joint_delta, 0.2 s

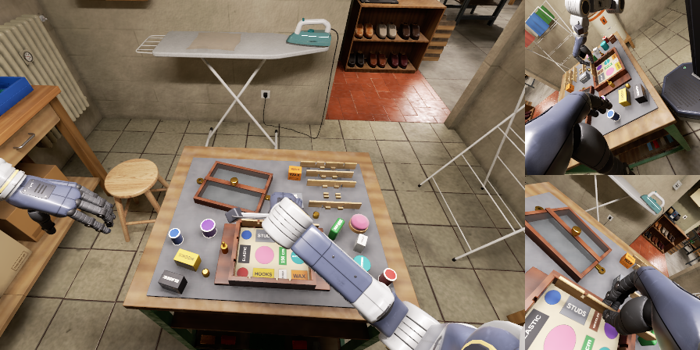R joints 28 24 -69 107 -10 -90 53, 467 -75 115, 5 0 -100, 98 -18 5, 0, tips 15 39 124, 24 54 126, 7 55 124, -10 43 56, -22 41 51. L joints 70 68 -68 75 101 -104 -86, 430 365 211, 0 0 -100, 3 100 0, 96, tips 15 12 123, 21 -106 124, 4 -106 125, -13 -107 122, -28 -104 102. Torso joints 677. Base. Camera 112 -5 697, 67 -6 -74, -9 -100 0

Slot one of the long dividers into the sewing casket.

R482475483488469508526500t502516494i498491496m499493497r500500500l501499501 L500500500501500500501500
